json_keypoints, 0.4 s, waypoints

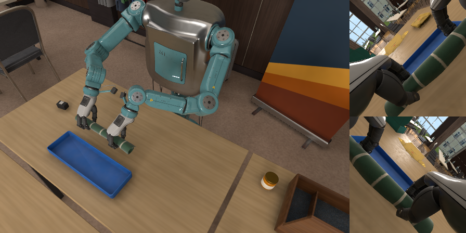R 621 -85 933, 6 1 -100, 99 12 6, 24, tips 16 26 125, 21 65 126, 4 64 125. L 619 77 932, 6 0 -100, -99 9 -6, 24, tips 16 -24 125, 22 -63 126, 4 -63 126. Base. Camera 957 551 1691, -58 -35 -74, -56 83 4
{"right": {"points": [613.3, -85.3, 1053.2, 599.0, -87.3, 932.0, 642.2, -81.9, 934.7], "thumb": [15.6, 25.6, 124.7], "index": [20.7, 64.7, 126.2], "middle": [3.6, 63.7, 125.4]}, "left": {"points": [611.2, 77.7, 1052.2, 597.2, 79.2, 931.1, 640.6, 75.5, 933.8], "thumb": [15.7, -24.4, 125.1], "index": [21.8, -63.2, 126.1], "middle": [4.1, -62.9, 126.2]}, "base": [0.0, 0.0, 0.000]}

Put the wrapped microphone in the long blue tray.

{"right": {"points": [697.5, -83.2, 1050.6, 698.9, -84.0, 929.7, 727.6, -80.7, 933.6], "thumb": [18.0, 55.2, 114.2], "index": [19.7, 43.7, 118.2], "middle": [4.5, 53.1, 121.3]}, "left": {"points": [696.6, 80.1, 1047.8, 698.3, 80.8, 926.9, 726.4, 78.1, 930.7], "thumb": [16.6, -46.4, 119.1], "index": [20.5, -48.1, 121.0], "middle": [4.6, -54.7, 123.0]}, "base": [-0.7, 0.0, 0.000]}
